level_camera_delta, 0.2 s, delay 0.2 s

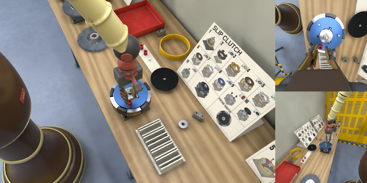R -35 808 494, 0 100 0, 89 0 46, 27. Base. Camera 962, 0 84 54, 100 0 0

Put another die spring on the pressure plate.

R513476564500501500503 B500500500
